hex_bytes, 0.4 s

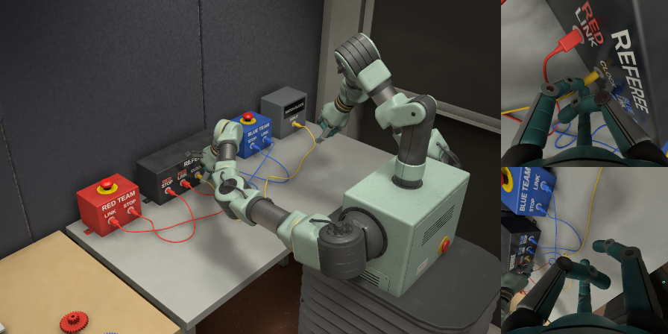R 238 857 1591, -36 86 35, 63 50 -59, 33, tips 0 28 102, 20 11 146, -19 12 147. L -147 974 1508, -36 87 34, -63 -50 60, 14, tips 0 -28 101, 8 -5 145, -7 -5 144. Base. Camera 1027, 0 53 85, 100 -1 0

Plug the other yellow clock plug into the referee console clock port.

800800800800800800C4A80080080080080080080080080080585880E800800800F9D8008008008008008007F880F801800800800
